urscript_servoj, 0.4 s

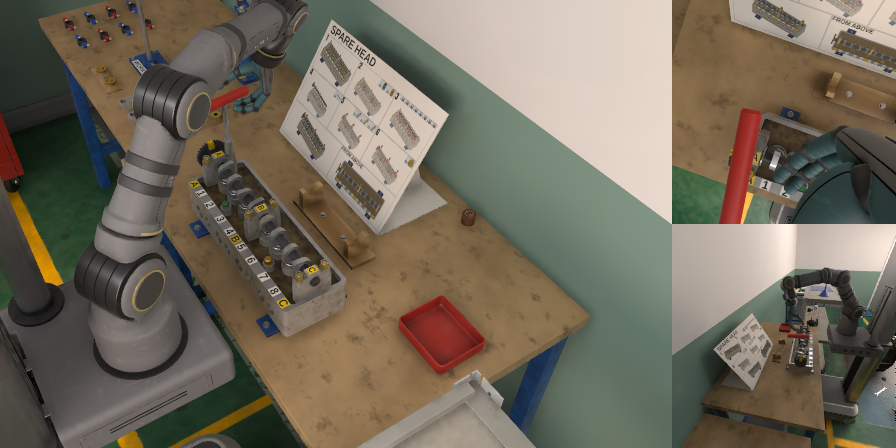R joints -26 31 5 68 19 89 56, 394 309 313, -74 45 -51, 48 -18 -86, 40, tips 13 13 104, 17 66 105, 3 66 105. Torso joints 586. Base. Camera -53 -719 1101, 39 58 -72, 84 -54 2
servoj([-0.4555, 0.5426, 0.0842, 1.1852, 0.3310, 1.5579, 0.9807])
rq_move(128)
set_thumb([0.013, 0.013, 0.104])
set_index([0.017, 0.066, 0.105])
set_middle([0.003, 0.066, 0.105])
set_torso([0.586])
set_base([0.000, 0.000, 0.0000])

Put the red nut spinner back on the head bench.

servoj([-0.3056, 0.3901, 0.0718, 1.6018, 0.6993, 1.3422, 1.1515])
rq_move(126)
set_thumb([0.013, 0.012, 0.104])
set_middle([0.003, 0.067, 0.105])
set_base([0.000, 0.000, -0.0001])
